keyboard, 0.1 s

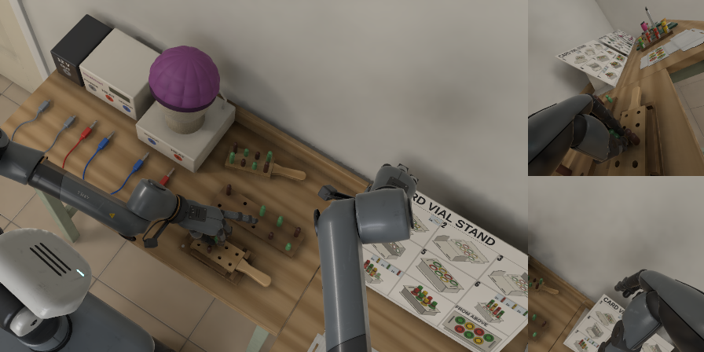R 283 972 395, 0 100 0, 53 0 85, 96, tips 17 -13 122, 29 106 123, 6 107 125, -18 107 121. L 12 1400 462, 23 97 -6, -97 24 6, 1, tips 23 -40 122, 25 -59 126, 6 -58 126, -22 -144 97. Camera 1439, 8 91 41, 100 -9 0

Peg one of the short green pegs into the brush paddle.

L> index 0 -2 0 middle 0 -2 0
